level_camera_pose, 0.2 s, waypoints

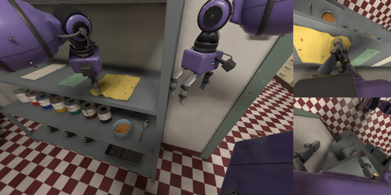R 172 259 349, 0 100 0, -88 0 -48, 128. L -227 261 421, -15 94 31, -95 -5 -31, 0. Camera 1231, 0 62 78, 100 0 0
R543565337500600500412500452128 L443565355485594531405495469000

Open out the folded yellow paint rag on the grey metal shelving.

L443565355484593534406497466025
